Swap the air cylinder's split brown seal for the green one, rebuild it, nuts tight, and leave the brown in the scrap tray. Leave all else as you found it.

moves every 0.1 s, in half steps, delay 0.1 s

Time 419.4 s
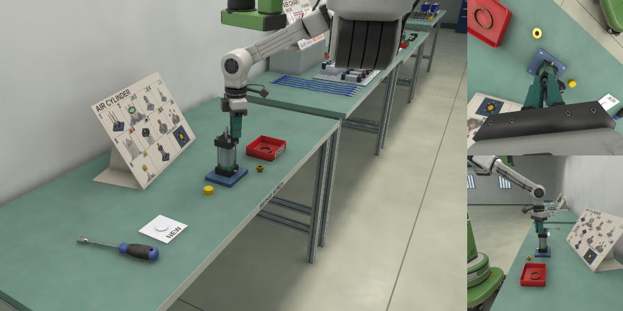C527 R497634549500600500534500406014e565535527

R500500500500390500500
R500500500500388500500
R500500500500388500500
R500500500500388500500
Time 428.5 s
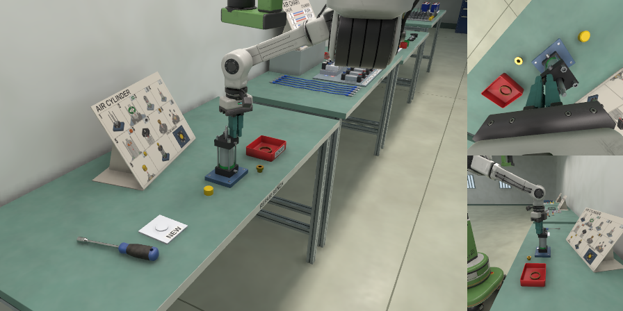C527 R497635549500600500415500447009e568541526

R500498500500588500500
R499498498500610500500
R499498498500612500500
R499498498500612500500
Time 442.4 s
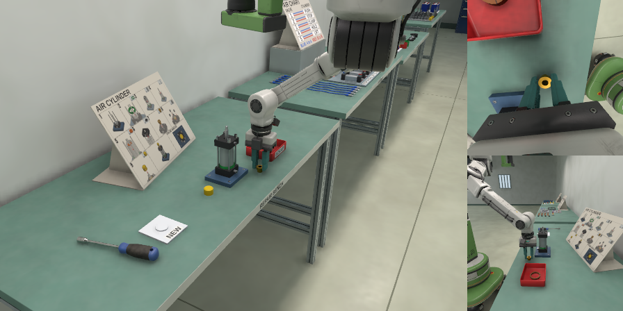C527 R518668556500600500591500457025e574559522

hold
R500478500
R499454498
R495424498
R488406495500502500500
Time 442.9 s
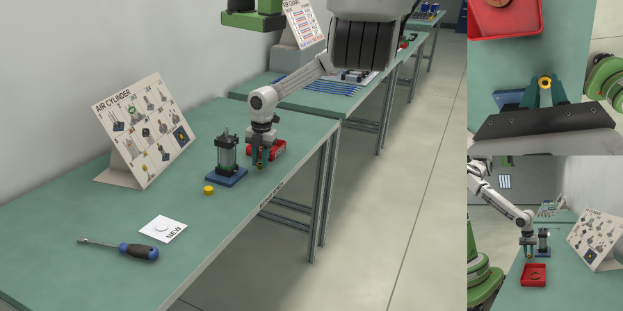C527 R518664556500600500591500458024e575556522

R480396492e514434506
R469398489498502501500
R457402487498504501500
R446408484500506500500
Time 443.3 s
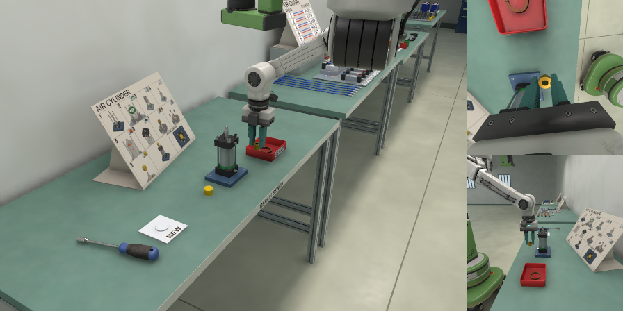C527 R514643555500600500590500457024e578542524

R437416479500506500500
R429422477499506498500
R429430477500506500500
R433438477500504500500
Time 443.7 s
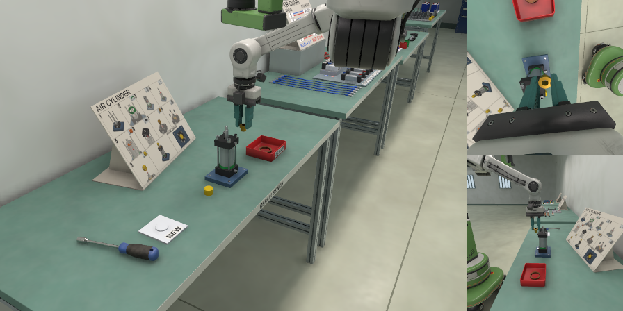C527 R501625551500600500588500453024e571531525

R450456483500504500500
R468474490
R486490496
hold
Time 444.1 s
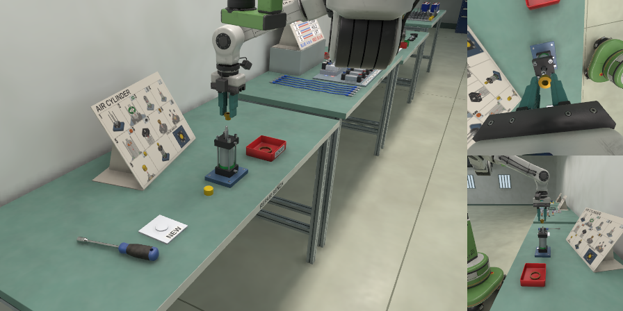C527 R490616547500600500587500450024e564525526

R500498500
hold
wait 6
R500516500
R498532501
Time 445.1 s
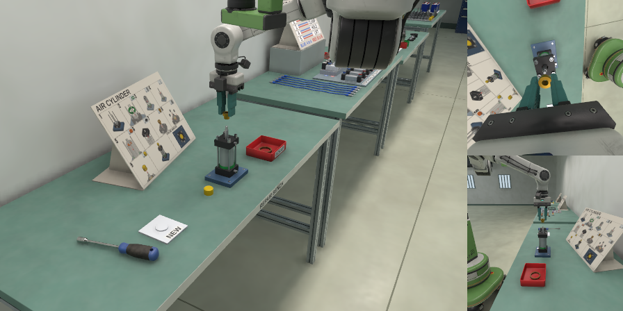C527 R490615547500600500587500450024e563525526

R498542501
R501538502
R502532499
R500524500
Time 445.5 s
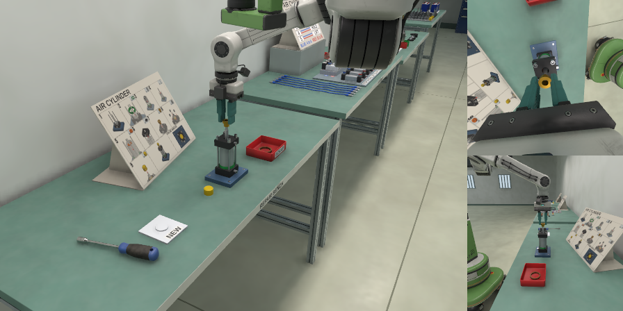C527 R490624547500600500587500450024e562531527

R500512500
hold
hold
hold
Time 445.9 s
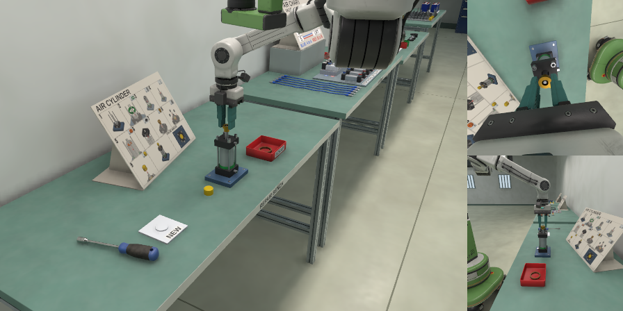C527 R490626547500600500587500450024e561532527

R500512500
R500528500
R499538498
R500536500
R500528500
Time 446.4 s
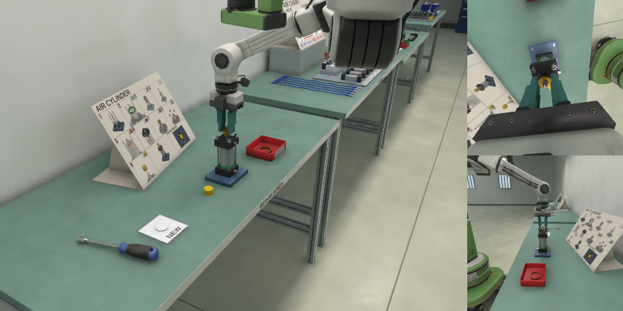C527 R490631547500600500587500450024e560535527

R500520500
hold
hold
R500502500
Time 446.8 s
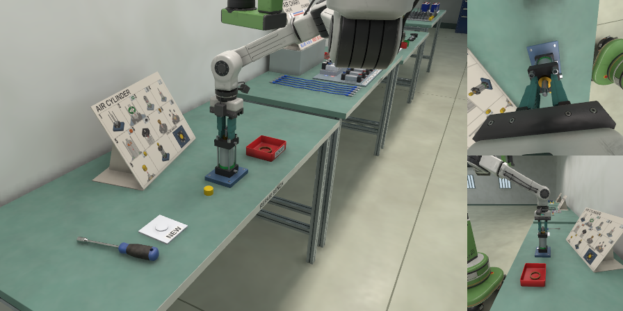C527 R490636547500600500587500450024e560538527

hold
hold
R500502500500500500510
R500502500500500500506
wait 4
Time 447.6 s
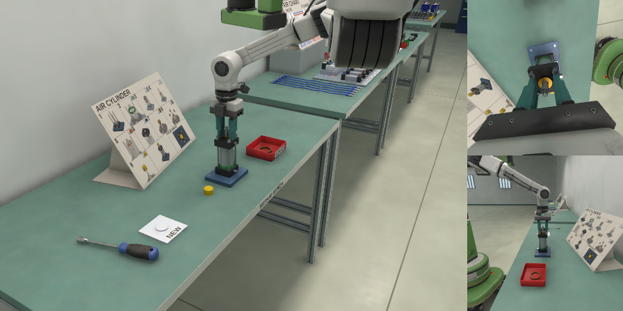C527 R490636547500600500587500450030e559538527

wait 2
R500478500
R502452499
R499422494500498500500
R493410483500492500511
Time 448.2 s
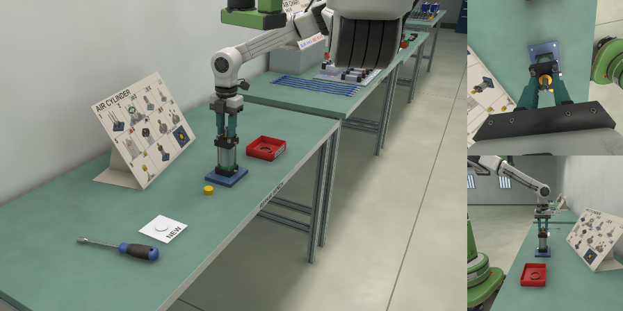C527 R490631547500600500587500450030e560535527

R479432457498478501500
R466470432498464501500
R456506413497456499500
R454526405500452500500
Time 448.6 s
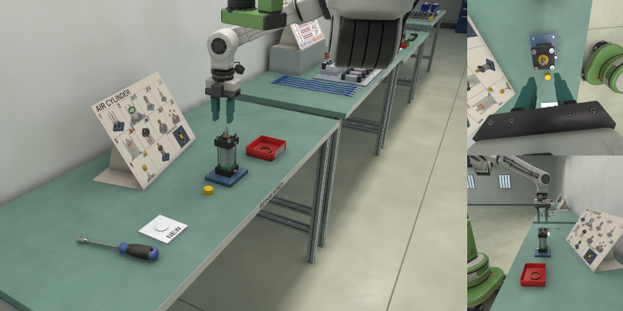C527 R486618539500600500593500463041e561526527

R453536403500452500500
R454536405498452501500
R454536405497450499500
R454536402497450499500
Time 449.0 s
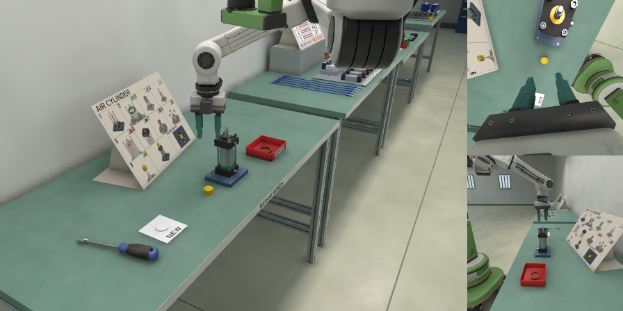C527 R475626517500600499600500502041e547531527

R453536403500452500500
R454536405500452500500
R454536405497452499500
R454536405497452499500
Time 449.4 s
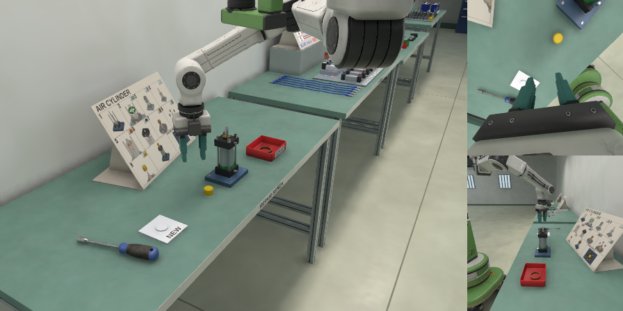C527 R465633497501600499593500537041e530537524

R454536405498452501500
R453536403500450500500
R454536402500450500500
R455536404500452500500
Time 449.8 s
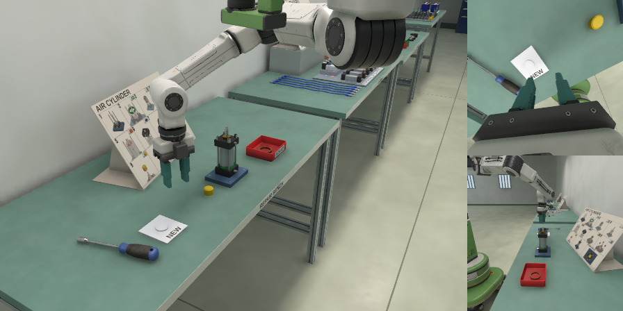C527 R455641477502600498574500567041e512543517

R455536406500452500500
R455536406499452498500
R456534410497454499500
R462528420498460501500
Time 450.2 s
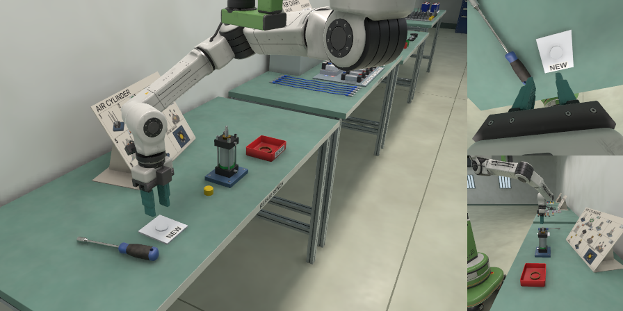C527 R447648459504600499550499586041e499549508

R472520443500470500500
R483512464500482500500
R493506483500492500500
R497502495
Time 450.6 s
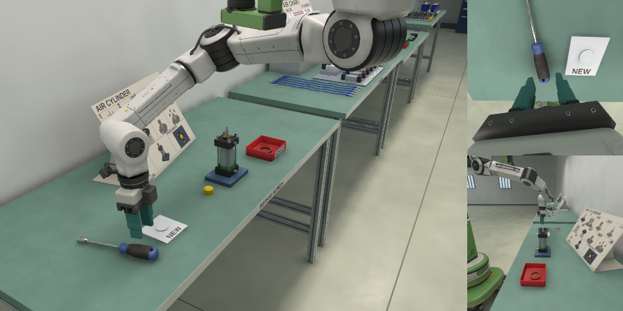C527 R441653447505600499530500595041e489553498

hold
hold
hold
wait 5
R499510498506500499500
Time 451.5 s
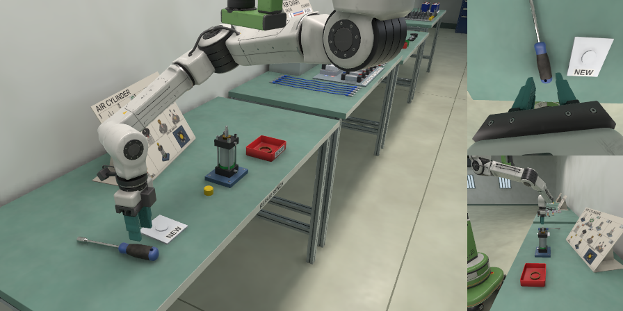C527 R441653446504600499529500596041e488554498

R496524497511500499500
R498540496513502495500
R499550498513502495500
R500554500
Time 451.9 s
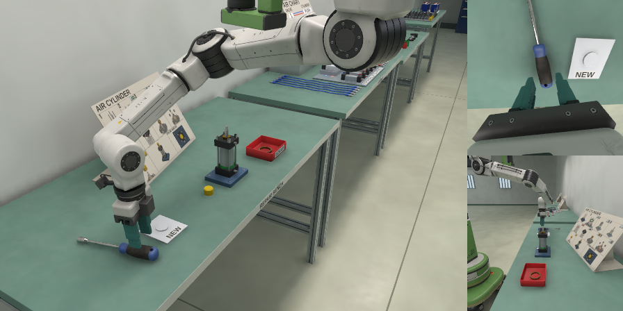C527 R440659446507600506530492595041e485556493

R502552504
R503540505
R503528501
R502514499
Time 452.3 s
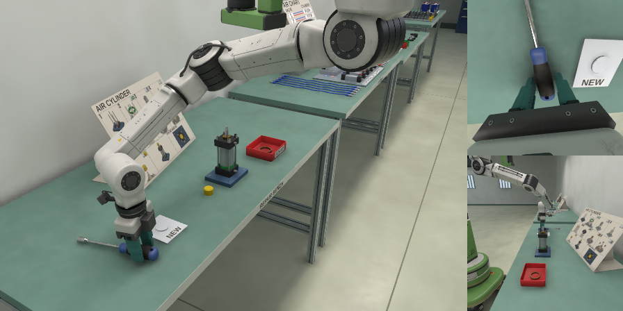C527 R441669446507599508529490595041e484562489

hold
hold
R501498502500500500460
R501498502500500500460
R500500500500500500460
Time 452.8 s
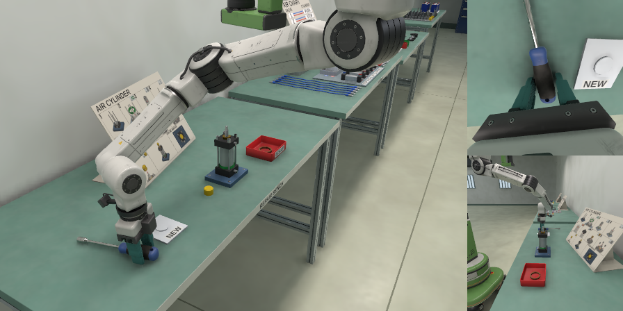C527 R441670446507599508529490595041e484563489

hold
hold
R500498500500500500467
hold
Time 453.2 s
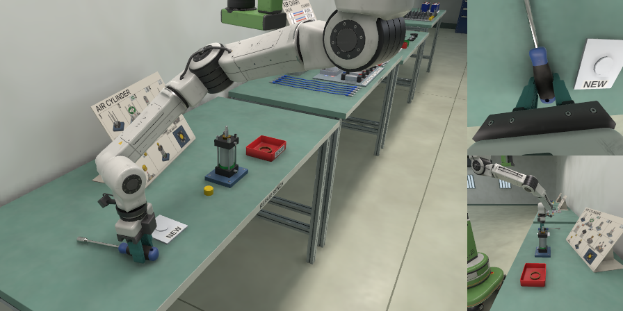C527 R441670446507599508529490595032e484563488

hold
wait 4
R500476500
R501450502500502500500
R506420511492510498500
